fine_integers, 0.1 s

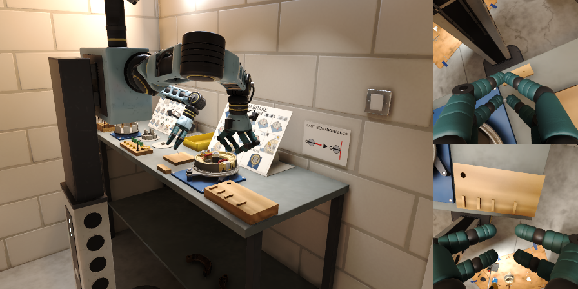R 301 -334 201, 0 0 -100, 18 -98 0, 20, tips 19 -18 109, 19 18 109, -19 18 108, -19 -18 109. L 299 120 121, -59 -2 -80, 30 92 -25, 0, tips 19 4 130, 19 -7 130, -19 -11 131, -19 9 132. Base. Camera -308 -1103 527, 54 79 -29, 82 -57 0
30104,-33403,20070,31267,2772,7,1961,1854,-1796,10947,1857,1785,10897,-1857,1752,10848,-1857,-1763,10881,29891,12012,12149,-4981,-24652,1969,0,1869,404,13020,1857,-722,13030,-1857,-1098,13102,-1857,873,13153,0,0,0

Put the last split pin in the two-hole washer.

30100,-33367,20089,31261,2772,18,1956,1854,-1842,10950,1857,1816,10904,-1857,1715,10822,-1857,-1723,10848,33225,12561,12108,-9535,-26077,3326,0,1870,-287,12677,1857,464,12458,-1857,297,12501,-1857,-621,12456,-5,-5,0
